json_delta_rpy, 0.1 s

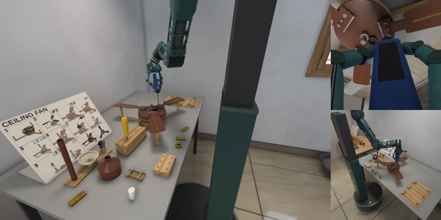R 354 -315 977, -15 8 -99, -96 -26 12, 39, tips 0 -25 151, 29 17 153, -21 12 156. Base. Camera -65 596 1249, 34 -85 -41, -93 -36 -3

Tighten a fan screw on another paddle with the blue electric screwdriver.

{"arm": {"grip": 0.16}}
